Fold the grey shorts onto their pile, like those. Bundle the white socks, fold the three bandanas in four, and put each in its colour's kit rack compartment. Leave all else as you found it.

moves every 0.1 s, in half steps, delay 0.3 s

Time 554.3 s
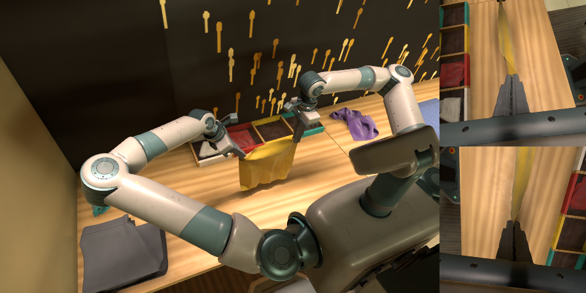C547 R573701444500600500467500594002e655644462 L518699424554582519533500406002e430630345

hold
hold
hold
hold
hold
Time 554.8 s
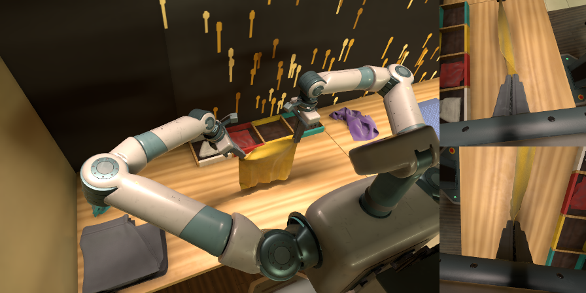C547 R573701444500600500467500594002e655644462 L518699424554582519533500406002e430630345

hold
hold
hold
hold
hold
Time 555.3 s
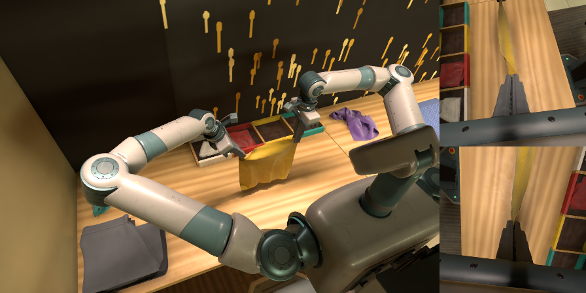C547 R573701444500600500467500594002e655644462 L518699424554582519533500406002e430630345

hold
hold
hold
hold
hold
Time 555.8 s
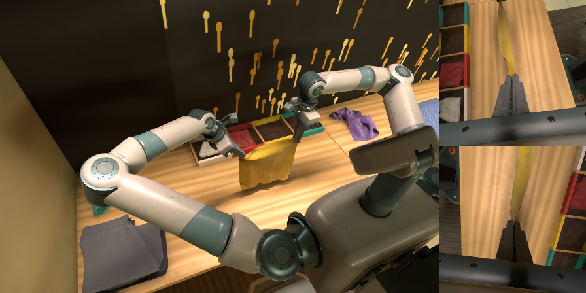C547 R573701444500600500467500594002e655644462 L518699424554582519533500406002e430630345

hold
B500498500
B500490500
B500476500
B500460501
B500448501
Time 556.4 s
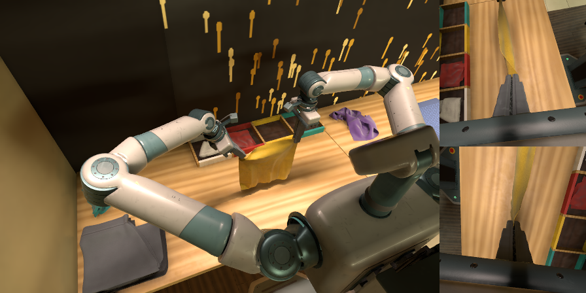C547 R573701444500600500467500594002e655644462 L519699424554582519533500405002e430630345

B500440501
B500438500
B500440501
B499446501
B499457501
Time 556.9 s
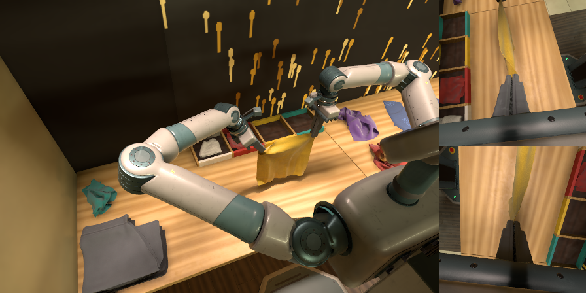C547 R596701453499600500467500594002e675644470 L541699432553582519533500406002e449630353

B500471500
B500486499
hold
hold
L498498495501500498500
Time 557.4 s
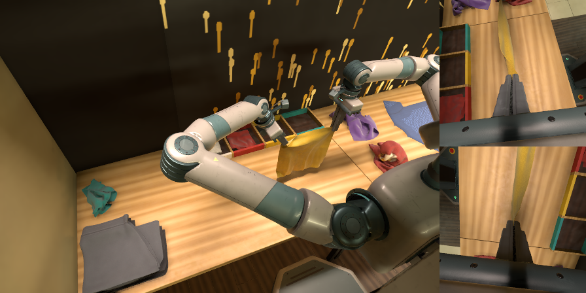C547 R617701461499600500467500594002e697644479 L562699440553583519533500406002e472630361

hold
hold
hold
hold
hold
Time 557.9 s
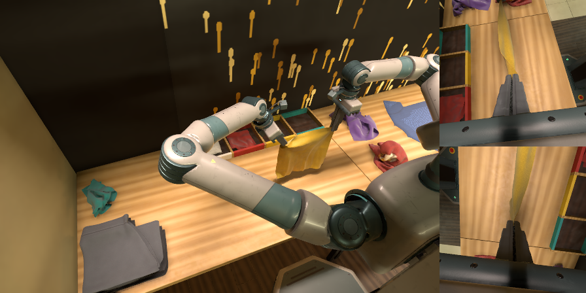C547 R615701460500600500467500594002e698644479 L561699440554582519533500406002e473631361

hold
hold
hold
hold
hold
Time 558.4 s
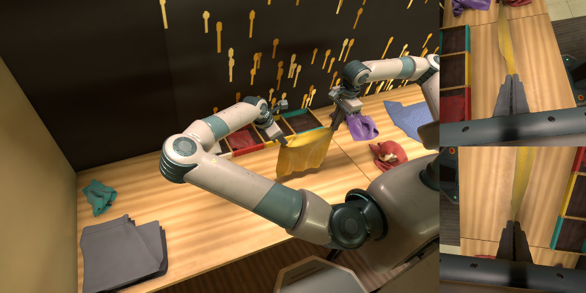C547 R616701460500600500467500594002e698644479 L561699440554582519533500406002e473631361

hold
R503500497 L501498496501500498500
R509502495 L500498496502500494500
R514504493 L497496492504500491500
R516506491 L493496491504500489500
